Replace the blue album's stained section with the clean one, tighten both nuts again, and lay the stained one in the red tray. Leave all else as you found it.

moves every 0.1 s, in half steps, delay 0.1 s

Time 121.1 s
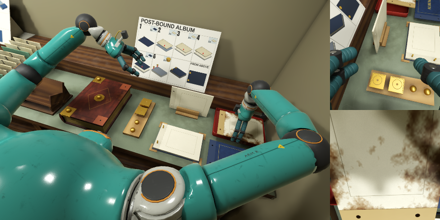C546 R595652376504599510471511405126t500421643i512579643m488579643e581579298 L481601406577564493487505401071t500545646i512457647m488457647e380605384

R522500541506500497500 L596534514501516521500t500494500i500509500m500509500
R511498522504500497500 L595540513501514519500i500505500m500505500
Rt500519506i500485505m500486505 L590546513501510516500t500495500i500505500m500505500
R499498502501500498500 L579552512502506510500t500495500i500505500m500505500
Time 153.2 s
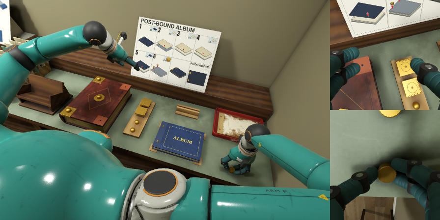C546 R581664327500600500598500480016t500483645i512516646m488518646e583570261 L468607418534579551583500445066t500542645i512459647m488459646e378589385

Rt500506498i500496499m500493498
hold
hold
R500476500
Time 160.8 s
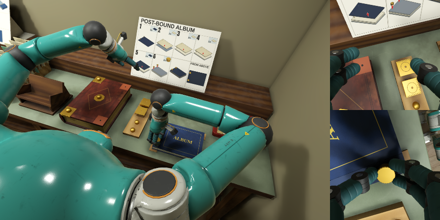C546 R504657353501600500435500424015t500483645i512513645m488516646e570596320 L468607418534579551583500445066t500542645i512459647m488459646e378589385

R499502497500588500500t500510497i500497499m500492497
R499502497500588500500t500512496i500496499m500490497
R499500497500588500500t500513495i500495498m500489496
R498500499500582500500t500515494i500493498m500488496
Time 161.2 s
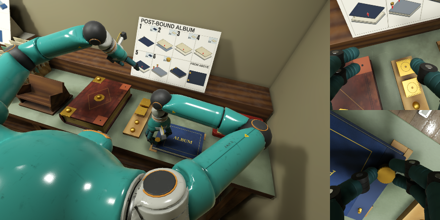C546 R504657353500600499402500480015t500483645i512513645m488517646e570597319 L468607418534579551583500445066t500542645i512459647m488459646e378589385

R498502499500550500500m500487495
R498502499500518500500
hold
hold
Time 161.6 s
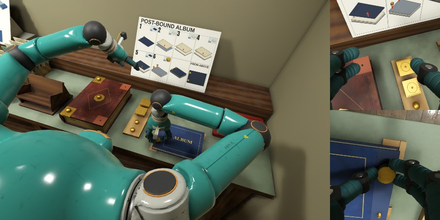C546 R504657353500600499401500511015t500483645i512513645m488517646e570599319 L468607418534579551583500445066t500542645i512459647m488459646e378589385

R500500500500502500500t500511496i500495498m500490497
R500500500500494500500t500504499i500498499m500497499
R500500500500456500500t500499500i500501500m500501500
R500502500500414500500t500498500i500502500m500502500
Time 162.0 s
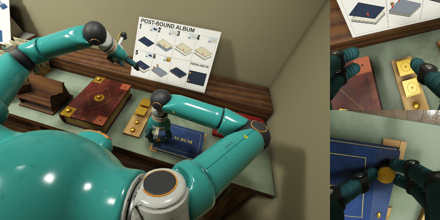C546 R504657353500600499400500505016t500482645i512514646m488517646e570599319 L468607418534579551583500445066t500542645i512459647m488459646e378589385

R500502500500394500500t500497500i500503500m500503500e499488502
R499500502500388500500t500497500i500504500m500503500
R499498502500388500500m500502500
R499498502499388502500t500499499
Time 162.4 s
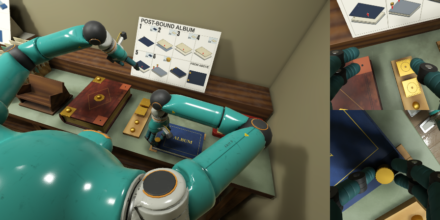C546 R504657353501600500426500433023t500478646i512517646m488520646e570597320 L468607418534579551583500445066t500542645i512459647m488459646e378589385

R499498502498388499500
R499500502500388500500
R497500501500390500500
R500500500500390500500i500502500e499488502
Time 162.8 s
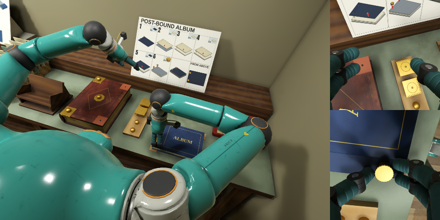C546 R504657353500600499499499400024t500478645i512518646m488521646e570596320 L468607418534579551583500445066t500542645i512459647m488459646e378589385

R500500500500388500500
R500500500500388500500i500503500m500501500
R498500499498388499500t500499501i500502501
R498498499498390499500i500502501
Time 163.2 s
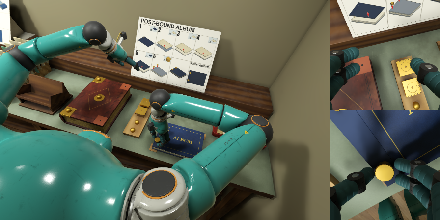C546 R503657353501600500573499432026t500478645i512520646m488521646e570594320 L468607418534579551583500445066t500542645i512459647m488459646e378589385

R500500500499390502500
R500500500499388502500m500501500
R500500500500388500500e500490500
R500498500500388500500
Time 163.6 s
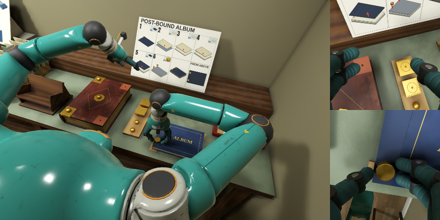C546 R503657353501600500600499508028t500477646i512522647m488522646e570594321 L468607418534579551583500445066t500542645i512459647m488459646e378589385

R500498500500388500500
R501502498498390499500
R501500498498390499500
R501500498499388502500
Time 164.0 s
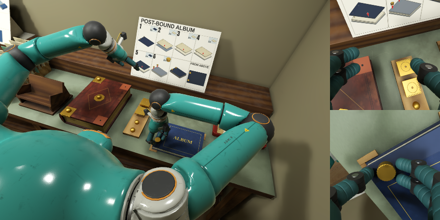C546 R503657353501600500562500579028t500477646i512522647m488522646e570592321 L468607418534579551583500445066t500542645i512459647m488459646e378589385

R502500501499388502500
R502500501500388500500t500505500i500496500m500496500e500490500
R502500501500390500500i500495500m500490500
R500500500500390500500t500505500i500495500m500494500
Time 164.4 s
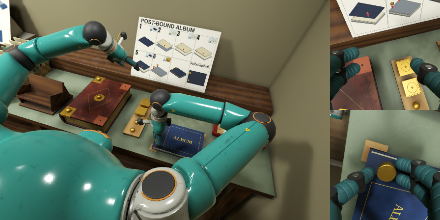C546 R504657353500600500483500599025t500479646i512520647m488521646e570591320 L468607418534579551583500445066t500542645i512459647m488459646e378589385

R500500500498388499500t500505500i500495500m500495500
R500500500498396499500t500501500i500495500m500501500
R500500500499434502500t500505498i500497499m500496499
R500500500500480500500t500510496i500495497m500491497
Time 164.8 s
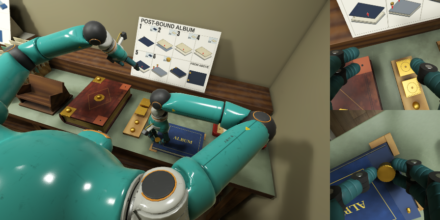C546 R504657353500600500420501559018t500481646i512516647m488517647e570590321 L468607418534579551583500445066t500542645i512459647m488459646e378589385

R500500500500540500500
R500500500500586500500i500494498m500490497e500498500
R500500500500608500500i500495499
R500500500501612498500t500510497
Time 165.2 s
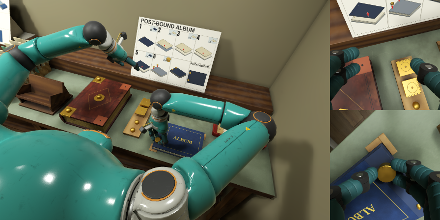C546 R504657353500600499447500585016t500483645i512515646m488517647e570590320 L468607418534579551583500445066t500542645i512459647m488459646e378589385

R500500500501612498500t500511496i500493498m500489496
R500500500500610500500t500513495m500488496
R500500500502612501500i500492497m500487495e500500500
R500500500500612500500
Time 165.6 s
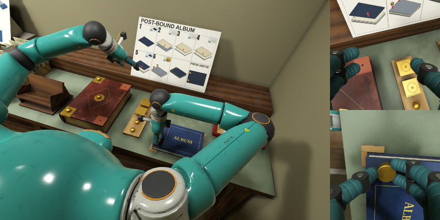C546 R503657353500600500527500596016t500483645i512515646m488516647e570592321 L467607418534579551583500445066t500542645i512459647m488459646e378589385

R500500500500612500500
R501500498500610500500
R501500498501612498500
R501500498501612498500e499500502
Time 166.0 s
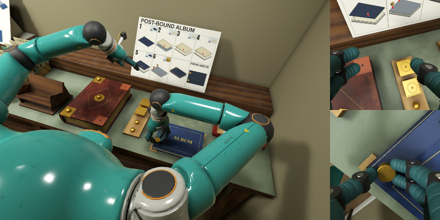C546 R503657354501600500593499536015t500483645i512515646m488516647e570593321 L468607418534579551583500445066t500542645i512459647m488459646e378589385

R501500498500612500500
R501500498500610500500
R501500498500610500500
R501500498500612500500
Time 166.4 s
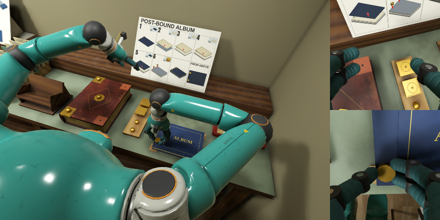C546 R503657354501600500590499456015t500483645i512515646m488516647e570594321 L468607418534579551583500445066t500542645i512459647m488459646e378589385

R499500497500612500500e500500500
R499500497500610500500
R499500497500610500500
R499500497500612500500
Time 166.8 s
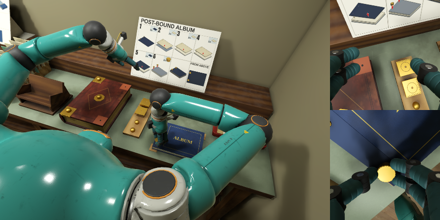C546 R504657354501600500537499407015t500483645i512515646m488516647e570594321 L468607418534579551583500445066t500542645i512459647m488459646e378589385

R499500497500612500500
R499500497500612500500e501502498
R499500497500610500500
R497500496500610500500
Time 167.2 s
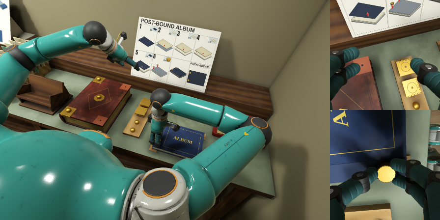C546 R504657354501600499456500410015t500483645i512515646m488516647e570596320 L468607418534579551583500445066t500542645i512459647m488459646e378589385

R497500496500612500500
R498500499502612501500
R498500499502610501500e501502498
R498500499500604500500
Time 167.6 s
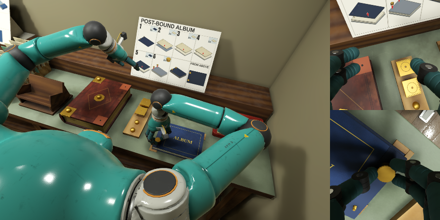C546 R504657353500600500404500471015t500483645i512514646m488516646e570598320 L468607418534579551583500445066t500542645i512459647m488459646e378589385

R498500499500566500500
R500500500500524500500
hold
Rt500512496i500495499m500489497
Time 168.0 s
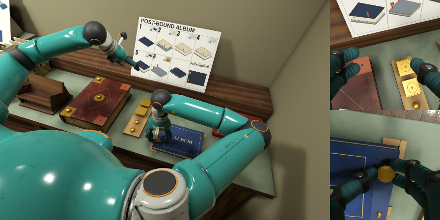C546 R504657353500600499401500510015t500483645i512514646m488516647e570598319 L468607418534579551583500445066t500542645i512459647m488459646e378589385

Rt500507497i500498499m500493498
R500500500500502500500t500502499i500499500m500498499
R499500502500496500500t500499500i500501500m500501500
R499500502500456500500t500498500i500502500m500502500
R499500502500414500500t500497500i500503500m500503500
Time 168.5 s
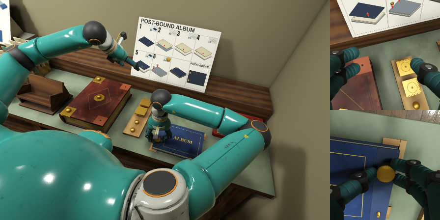C546 R504657353500600499400500505018t500481646i512516646m488517647e570598319 L468607418534579551583500445066t500542645i512459647m488459646e378589385

R500500500500394500500t500496500i500504500m500504500
R500500500500390500500
R500498500500388500500i500503500m500503500
R499500502498388499500i500502500e497486505
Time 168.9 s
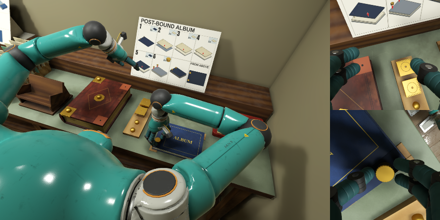C546 R504657354500600499425500434026t500477646i512519646m488521647e570598320 L468607418534579551583500445066t500542645i512459647m488459646e378589385

R499500502498388499500i500502500
R497500501500388500500
R498500499499388502500
R500498500499388502500
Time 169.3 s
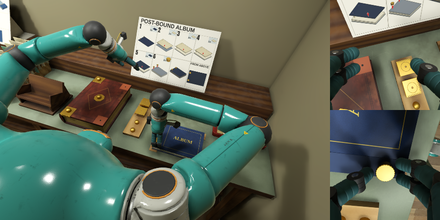C546 R503657354501600499499499400028t500477646i512521647m488522647e570595320 L467607418534579551583500445066t500542645i512459647m488459646e378589385

R500498500500390500500
R498500499500390500500
R498500499500388500500
R500500500500388500500e502488501
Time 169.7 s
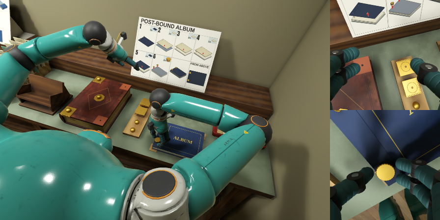C546 R503657354501600500580499440028t500477646i512522647m488522647e570595321 L468607418534579551583500445066t500542645i512459647m488459646e378589385

R501500498500390500500
R501500498500390500500
R500500500497388501500
R500500500497388501500
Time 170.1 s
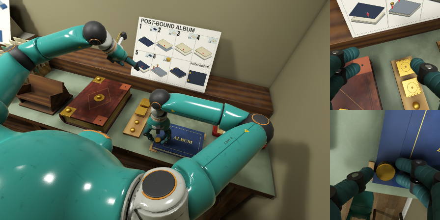C546 R503657353501600500600499508028t500477646i512522647m488522647e570593321 L468607418534579551583500445066t500542645i512459647m488459646e378589385

R500500500500390500500
R501500498500390500500
R501500498500388500500e501490498
R501500498500388500500
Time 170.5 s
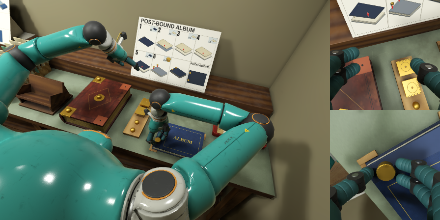C546 R503657353501600500554500584028t500477646i512522647m488522647e570592321 L468607418534579551583500445066t500542645i512459647m488459646e378589385

R502500501499388502500
R502500501497390501500t500505500i500496500m500495500
R502500501500390500500t500506500i500495500m500494500
R500500500500388500500
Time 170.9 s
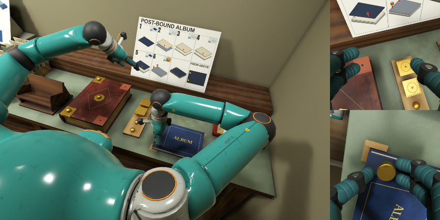C546 R504657353500600499484501599025t500478646i512520647m488520647e570591320 L468607418534579551583500445066t500542645i512459647m488459646e378589385

R500500500500388500500t500506500i500495500m500494500
R502500501500396500500t500500499i500495500m500499500e499490502
R502500501500434500500t500504499i500499500m500497499
R500500500500482500500t500509496i500495498m500494497
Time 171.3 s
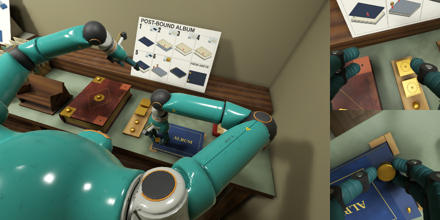C546 R504657353500600500420500560018t500481646i512517647m488517647e570590320 L468607418534579551583500445066t500542645i512459647m488459646e378589385

R498500499500540500500t500513495i500492496m500491496
R498500499500586500500i500491496
R498500499500606500500m500491497
R498498499500610500500t500513495i500491497m500491497e499500502
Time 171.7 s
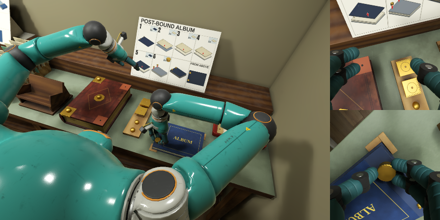C546 R504657353500600500456500590016t500483645i512516646m488516646e570591320 L468607418534579551583500445066t500542645i512459647m488459646e378589385

R498498499500612500500m500490497
R497498501500612500500
R499498502501612498500t500513495i500490497
R499500502501612498500
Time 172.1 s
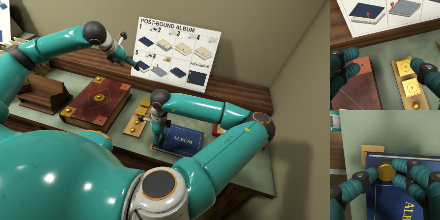C546 R503657353500600499527501596016t500483645i512516646m488516647e570591321 L468607418534579551583500445066t500542645i512459647m488459646e378589385

R500500500502612501500e499500497
R500500500502610501500
R500500500500610500500
R499500502500612500500
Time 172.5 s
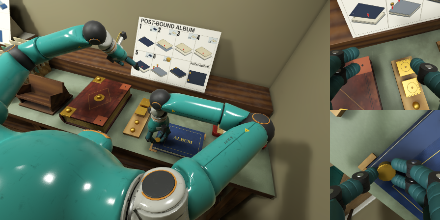C546 R503657353500600500589500545016t500483645i512516647m488515647e570592321 L468607418534579551583500445066t500542645i512459647m488459646e378589385

R500500500500612500500
R500498500501612498500e499500502
R502500501501612498500
R502500501500610500500
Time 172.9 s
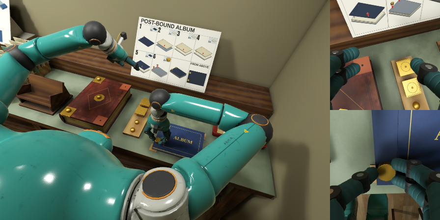C546 R503657354501600500593499464016t500483645i512516647m488515647e570594321 L468607418534579551583500445066t500542645i512459647m488459646e378589385

R500498500500610500500
R501500498500612500500e500502500
R501500498500612500500
R501500498500610500500
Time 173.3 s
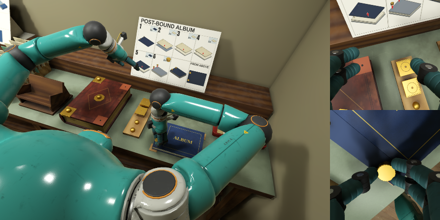C546 R503657354500600499537499407015t500483645i512516647m488515647e570595321 L468607418534579551583500445066t500542645i512459647m488459646e378589385

R501500498500612500500
R501500498501612498500
R501500498501610498500e500502500
R499500497500610500500
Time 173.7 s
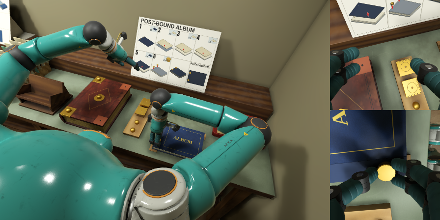C546 R504657354501600499456500410015t500483645i512516647m488515647e570597320 L468607418534579551583500445066t500542645i512459647m488459646e378589385

R499500497500612500500
R499500497500612500500
R499498497500610500500e501502498
R499498497500602500500
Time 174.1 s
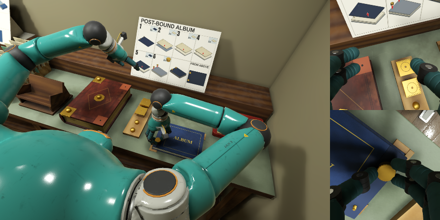C546 R504657354500600499404500471015t500483645i512515647m488515647e570598320 L468607418534579551583500445066t500542645i512459647m488459646e378589385

R498500499500566500500
R498500499
R498498499500504500500
hold
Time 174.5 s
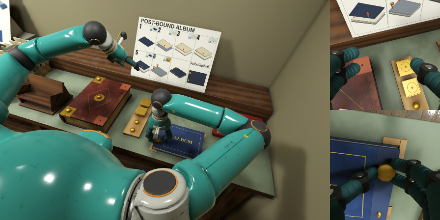C546 R504657354500600499401500511015t500483645i512515647m488515647e570598320 L468607418534579551583500445066t500542645i512459647m488459646e378589385

hold
R498500499502500501500t500510496i500493497m500493497
R498500499502494501500t500503499i500497499m500498499
R498498499500456500500t500499500i500501500m500501500
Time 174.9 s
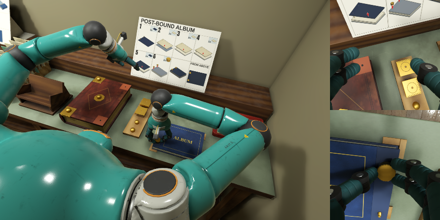C546 R504657354500600500401500511016t500483646i512515646m488515647e570598319 L468607418534579551583500445066t500542645i512459647m488459646e378589385

R498498499500412500500t500498500i500502500m500502500
R499500502500392500500t500497500i500504500m500503500
R499500502500390500500t500497500i500505500m500504500
R499500502500390500500t500496499i500505500m500505500e498488504
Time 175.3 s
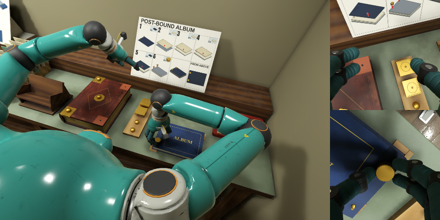C546 R504657354500600499419500442023t500479646i512519647m488518647e570598320 L468607418534579551583500445066t500542645i512459647m488459646e378589385

R499500502500390500500t500498500
R500500500500390500500
R500500500500388500500
R500500500500388500500
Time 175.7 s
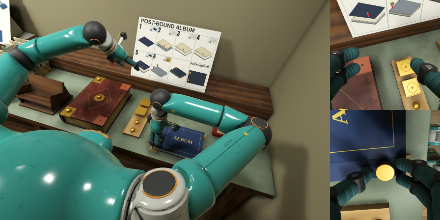C546 R504657354500600499477499403028t500476646i512522647m488522647e570596320 L468607418534579551583500445066t500542645i512459647m488459646e378589385

R500500500500390500500
R498500499500390500500
R498498499500388500500e499488502
R500500500500390500500
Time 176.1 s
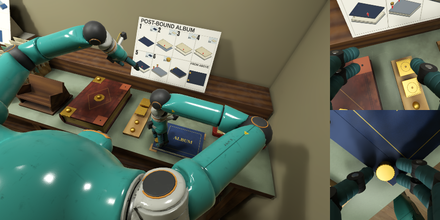C546 R503657354500600500556500417028t500477646i512522647m488522647e570595320 L468607418534579551583500445066t500542645i512459647m488459646e378589385

R500500500500390500500
R500500500500390500500
R500500500501390498500
R501500498501390498500
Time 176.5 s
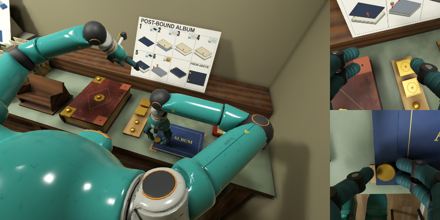C546 R503657354501600500599500485028t500477646i512522647m488522647e570594320 L468607418534579551583500445066t500542645i512459647m488459646e378589385

R499500497500388500500e503488499
R500500500500388500500
R500500500500390500500
R500498500500390500500
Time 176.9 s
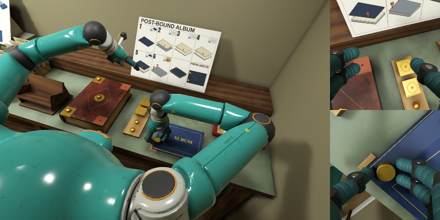C546 R503657353500600501578499563028t500477646i512522647m488522647e570592320 L468607418534579551583500445066t500542645i512459647m488459646e378589385

R501500498499390497500
R503500499499390497500
R502500501500390500500t500505500i500496500m500496500
R502500501500388500500t500506500i500495500m500495500e501488498
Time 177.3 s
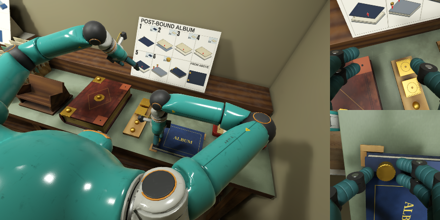C546 R504657353500600501497499600027t500477646i512522647m488522647e570591320 L468607418534579551583500445066t500542645i512459647m488459646e378589385

R500500500498388499500t500506500i500495500m500495500
R500500500499390497500i500495500m500495500
R500500500501398498500t500500499i500495500m500495500
R500500500500432500500t500503499i500499500m500499500
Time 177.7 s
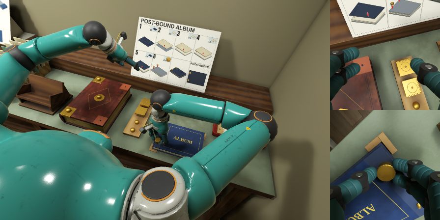C546 R504657353500600501432499573019t500481646i512517647m488517647e570590320 L468607418534579551583500445066t500542645i512459647m488459646e378589385

R500500500500480500500t500508497i500497498m500497498
R500500500500540500500t500513495i500494497m500493497
R500500500500586500500t500515494i500491496m500490496
R497500501499606502500e500500500
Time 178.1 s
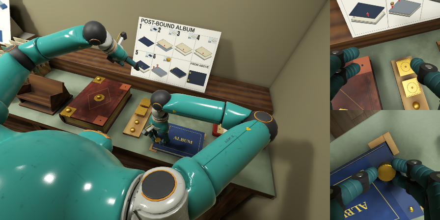C546 R504657353500600501433499574016t500483645i512516646m488516646e570590320 L468607418534579551583500445066t500542645i512459647m488459646e378589385

R497500501501610503500t500513495
R499498502502612501500
R500498500500612500500
R500500500499612502500
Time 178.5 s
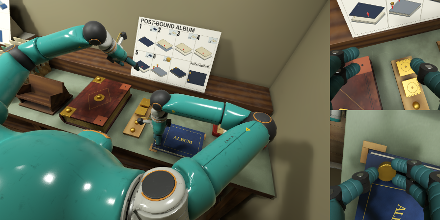C546 R503657353500600501509499600015t500483645i512516646m488516646e570591320 L468607418534579551583500445066t500542645i512459647m488459646e378589385

R500500500502610501500e500500500
R500498500502610501500
R500498500500612500500
R500500500499612502500
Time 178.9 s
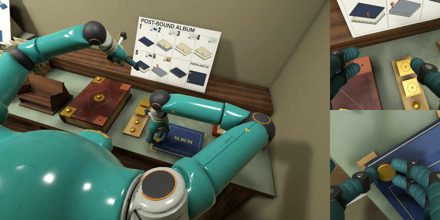C546 R503657353500600501579499561015t500483645i512516646m488516646e570592320 L468607418534579551583500445066t500542645i512459647m488459646e378589385

R500500500501610503500
R502498501502610501500e500500500
R502498501500612500500
R500500500500612500500
